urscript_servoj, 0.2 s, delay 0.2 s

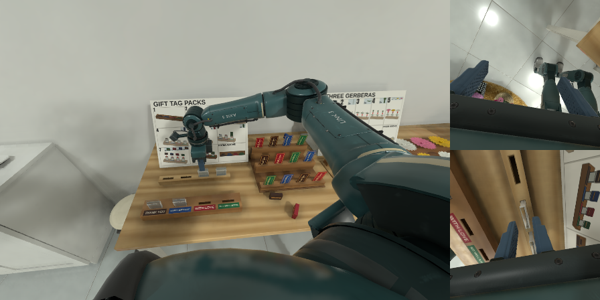R joints 91 32 -106 89 -88 75 -11, 501 -149 93, 0 0 -100, 92 -39 0, 24. L joints 83 85 -74 120 94 -98 36, 352 378 213, 0 0 -100, 0 -100 0, 110. Torso joints 382. Base. Head -28 42. Camera 103 -39 536, 65 -35 -67, -47 -88 0
servoj([1.5969, 0.5616, -1.8480, 1.5486, -1.5439, 1.3115, -0.1881]) # right
rq_move(198) # right
servoj([1.4480, 1.4761, -1.2873, 2.0962, 1.6427, -1.7122, 0.6241]) # left
rq_move(0) # left
set_torso([0.382])
set_base([0.000, 0.000, 0.0000])
set_head([-0.4903, 0.7343])

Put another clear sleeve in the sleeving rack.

servoj([1.5795, 0.5577, -1.8542, 1.5395, -1.5574, 1.2957, -0.1901]) # right
servoj([1.4474, 1.4753, -1.2876, 2.0957, 1.6423, -1.7123, 0.6243]) # left
